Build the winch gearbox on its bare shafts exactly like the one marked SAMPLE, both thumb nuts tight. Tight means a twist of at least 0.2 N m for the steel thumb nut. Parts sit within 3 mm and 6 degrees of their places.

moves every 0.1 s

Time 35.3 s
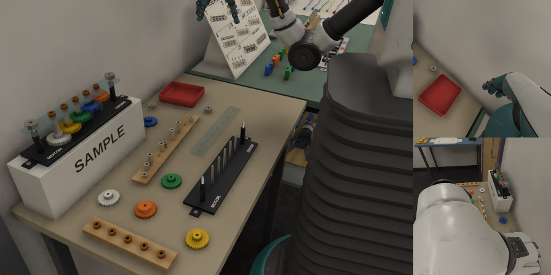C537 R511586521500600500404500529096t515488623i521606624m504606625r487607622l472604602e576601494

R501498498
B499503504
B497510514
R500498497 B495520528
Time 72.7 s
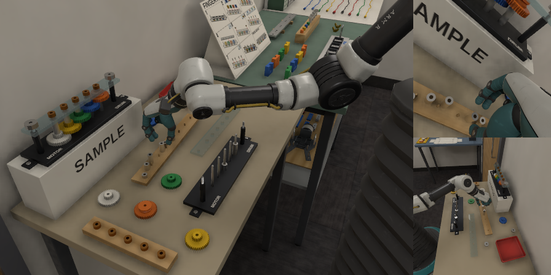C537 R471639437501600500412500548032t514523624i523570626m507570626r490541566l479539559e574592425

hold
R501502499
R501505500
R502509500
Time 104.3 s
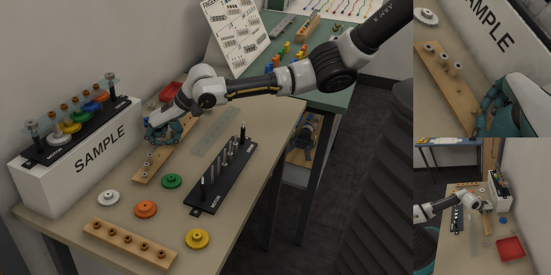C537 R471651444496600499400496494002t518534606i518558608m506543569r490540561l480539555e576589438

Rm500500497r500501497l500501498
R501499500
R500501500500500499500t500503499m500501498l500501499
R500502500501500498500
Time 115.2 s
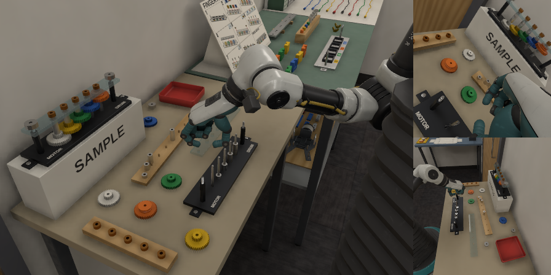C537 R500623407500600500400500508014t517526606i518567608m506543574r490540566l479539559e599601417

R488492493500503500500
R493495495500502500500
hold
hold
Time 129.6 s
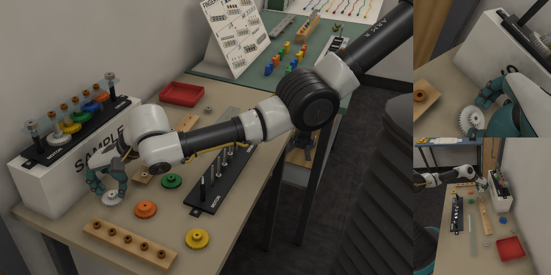C537 R445646395496600499404496529036t515519625i524570625m506570626r490540567l479539560e550585395

hold
R503498498t500503500i500499500m500499500
R505499498t500507499i499497499m500497499
R505500498t500504500i500497500m500497500
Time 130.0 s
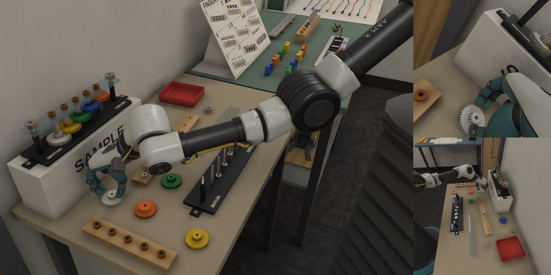C537 R445646395496600499404496529030t515524624i524569625m506570625r490540566l479539559e550586394

Rt500505499m500498499
R501499498t500499500i500501500m500501500
R501500499i500499500m500499500
R501500499i500499500
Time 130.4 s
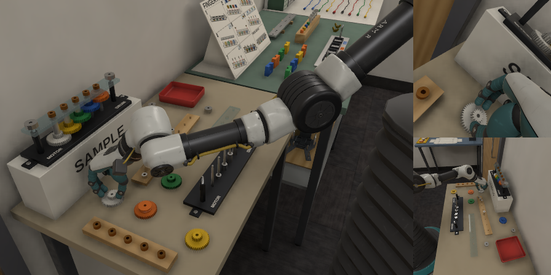C537 R446647394496600499404496529026t515527624i524568625m506569625r490540566l479539559e551586394

R501500500i500499500
hold
hold
hold
Rt500504500i500496500m500495500
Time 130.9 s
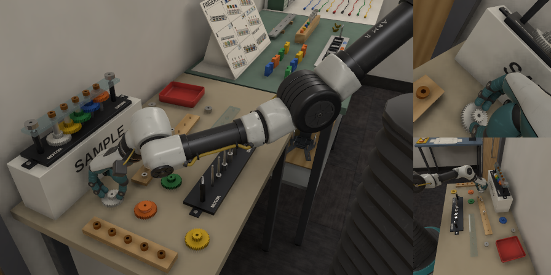C537 R446647394496600499404496529026t515526624i524567625m506567625r490540566l479539559e550586394

hold
Rt500504500i500496500m500495500
Rt500504500i500495500m500495500
Rm500495500
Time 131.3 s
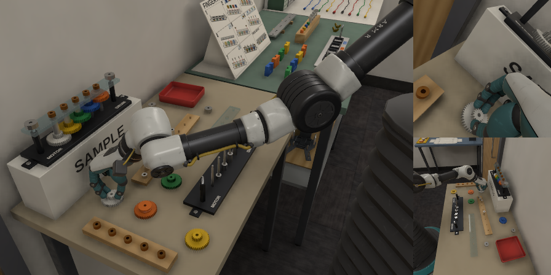C537 R446647395496600499404496529015t515531624i524561625m506561625r490540566l479539559e550586394

Rt500503500i500495500m500495500
Rt500499500i500495500m500500499
Ri500495500m500501499
Rt500502500i500499500m500498500
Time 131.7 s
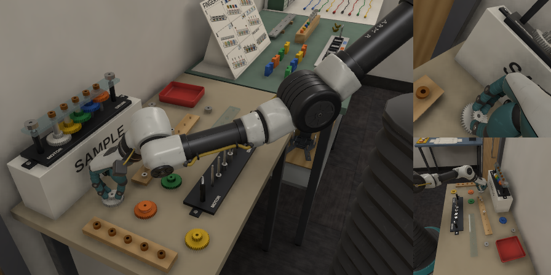C537 R446647395496600499404496529014t515529625i524557626m506560625r490540566l479539559e550586394

Rt500508498i499499499m500495499l500500499
Rt501509498r500500497l500500497
Rt500507498
Rt500507498i500498499r500500497
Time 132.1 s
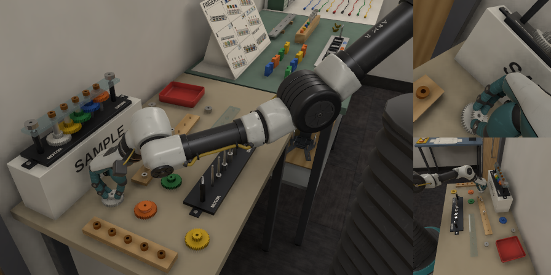C537 R446647395496600499404496529012t515531624i523557625m507559626r490540563l479539557e550586394

Rr500500497l501501498
R501500500r500500497l501501498
R501501500l501501498
R501503500t500507498m499496498r500501498l500500498
Rt500508498i499497499m499495498r500501498l500500498
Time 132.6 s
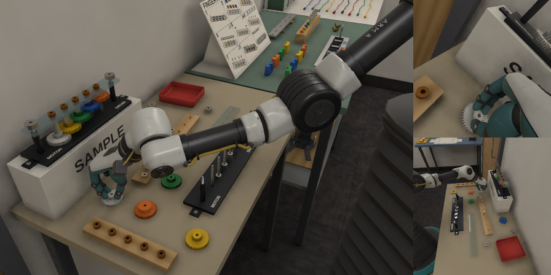C537 R446647395495600499404496529011t515531624i524557625m507559625r490540560l479540554e550585394

R502504499t501509498r500501498
Rr500501498l500501498
hold
hold
Rt500508498r499501498l500501499
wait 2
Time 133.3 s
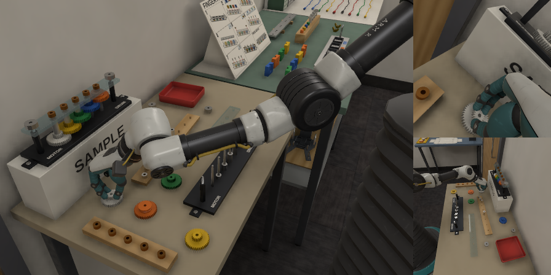C537 R445647394495600499404496529011t515532624i523557625m506559625r490542556l478542551e550585394

R502502500
R502501500
R502498500
R502496500
R502494499
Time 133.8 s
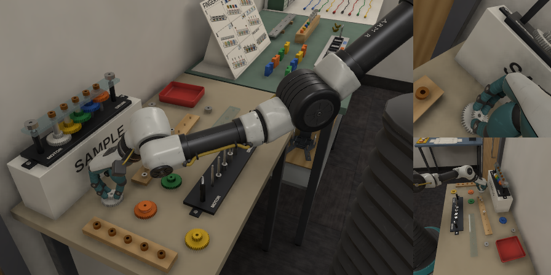C537 R446647395496600499404496529011t515532624i523557625m506559626r490542556l478542551e550586394

R502492499
hold
hold
hold
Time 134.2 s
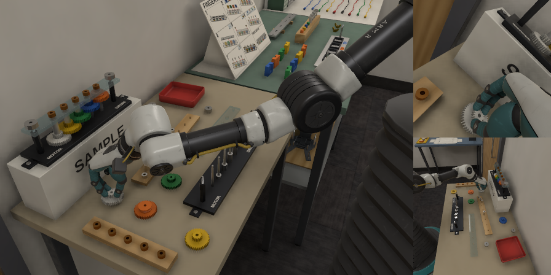C537 R446646395496600499404496529011t515532624i523557625m506559626r490542556l478542551e551586394

R501497499
hold
hold
R501496500
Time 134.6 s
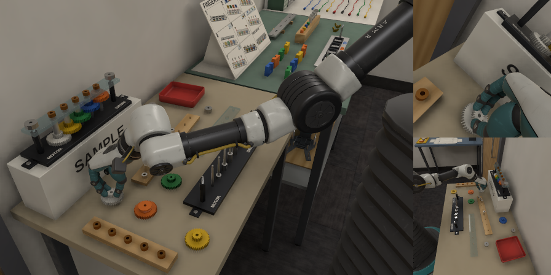C537 R446646394496600499404496529011t515532624i523557625m506559626r490542556l478542551e551586394

R501493500
R501489500
R502485500
R501479500t499508498m500494497r500501500
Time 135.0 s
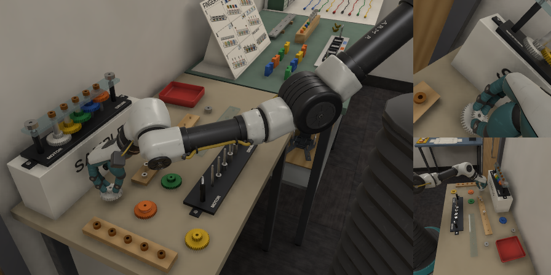C537 R446641395496600499404496529011t515532624i523557625m506559626r490542556l478542551e551587395

R501475500
R501471500500498500500
R504470500500495500500
R512471502500494500500
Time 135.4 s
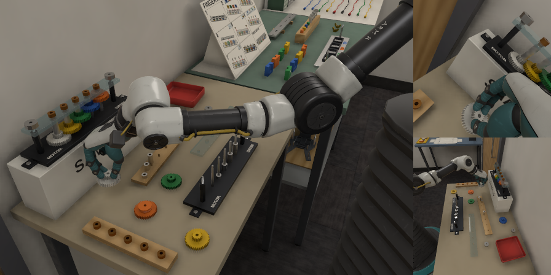C537 R446630395495600499403496525011t515531624i523557625m506558625r490543556l478542551e552588396

R521476504500494500500
R530485506500493500500
R537494506500493500500
R541498505500493499500
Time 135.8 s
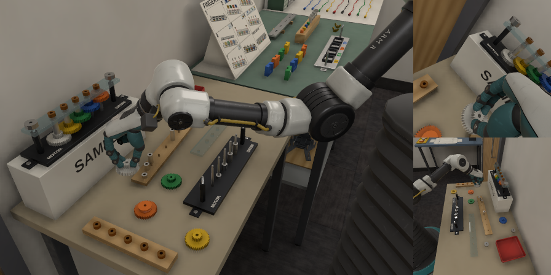C537 R459625397495600499401495515011t515531624i523557625m506558625r490543556l478542551e561596401

R542499504500493499500
R541499504500493500500
R541499505500493500500
R540498505500492499500
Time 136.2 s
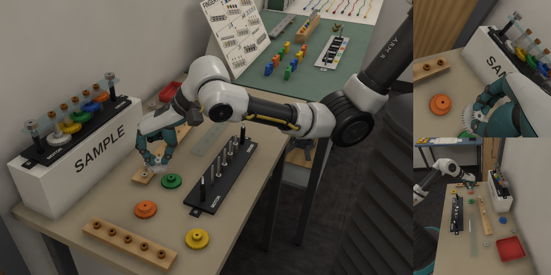C537 R476625399495600498400495505011t515531624i523557625m506558625r490543556l478542551e576604407

R539498504500492499500
R537498503500493499500
R536499503500494500500
R534500503500494500500
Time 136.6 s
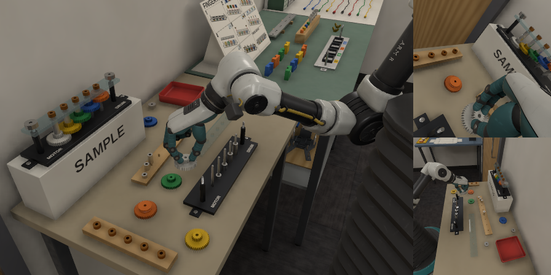C537 R491625401495600498400495495011t515531624i523557625m506558625r490543556l478542551e588608413

R531500503500495500500
R528499503500496499500
R525499503
R520501502
